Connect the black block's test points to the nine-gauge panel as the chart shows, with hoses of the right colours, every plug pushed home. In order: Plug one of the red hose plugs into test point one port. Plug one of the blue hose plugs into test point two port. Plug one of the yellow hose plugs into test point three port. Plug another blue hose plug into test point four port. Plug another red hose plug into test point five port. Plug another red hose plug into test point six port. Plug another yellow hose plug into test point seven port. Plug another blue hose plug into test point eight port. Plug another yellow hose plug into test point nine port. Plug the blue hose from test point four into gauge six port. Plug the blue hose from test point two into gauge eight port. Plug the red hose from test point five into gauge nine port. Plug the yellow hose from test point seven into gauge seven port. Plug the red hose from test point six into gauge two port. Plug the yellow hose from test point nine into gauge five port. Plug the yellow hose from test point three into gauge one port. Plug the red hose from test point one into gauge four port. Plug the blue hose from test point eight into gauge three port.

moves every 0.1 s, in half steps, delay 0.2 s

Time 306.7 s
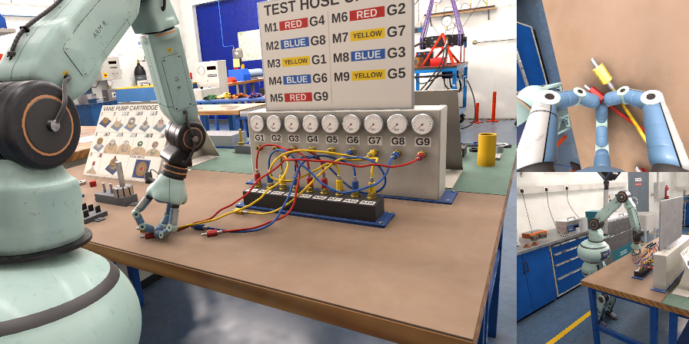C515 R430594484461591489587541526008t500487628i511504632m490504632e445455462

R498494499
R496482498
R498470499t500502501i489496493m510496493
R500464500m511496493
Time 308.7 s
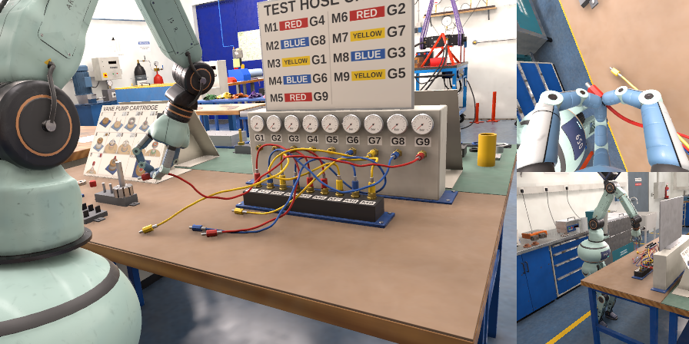C515 R435555489449586504586551493004t500489628i510502632m491501633e441433438

R530456530497536512500i488497493
R532460530497536512500t500502500i488497492m513497492
R534464531499536511500
R534468531499536511500i487497492
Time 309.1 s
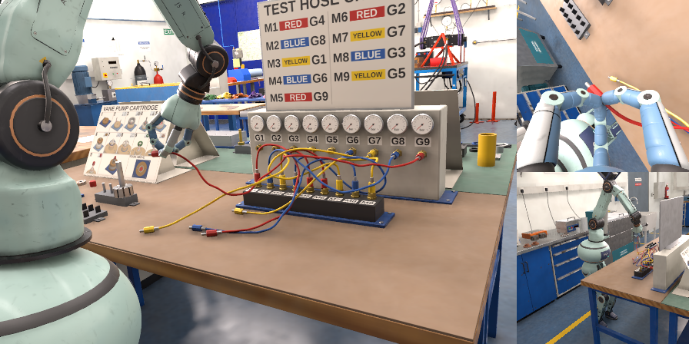C515 R441545495445582517577557470003t500490629i510502633m491501634e442432434

R535472529499536511500t500502500
R536474532499536511500
R536476532499536511500t500502499m514497491
R536480532499534511500t500502499i487496491m514496491
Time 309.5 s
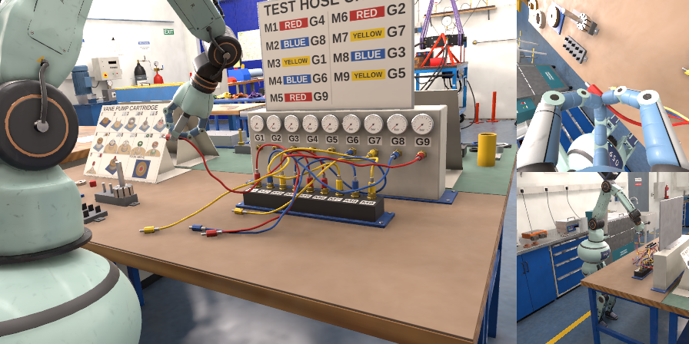C515 R449538503445578532561563451003t500491630i510502634m491501634e443431432

R536482532499536511500
R536484532499536511500
R539486534499536511500
R541490535500536509500t500503499
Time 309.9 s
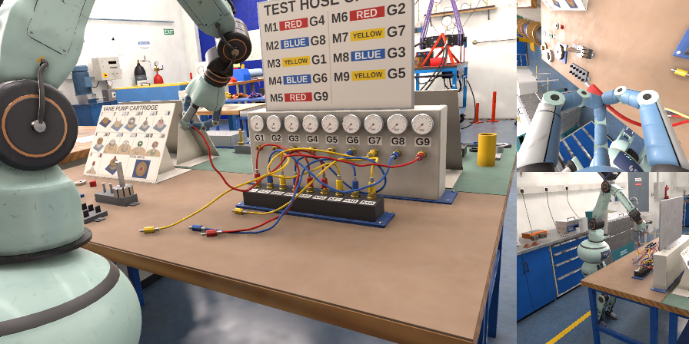C515 R457534510449574545540566437003t500491630i510501634m491501634e445432432

R539494536500536509500
R540500536499536511500i486496491
R541504535499536511500
R540508532499536511500
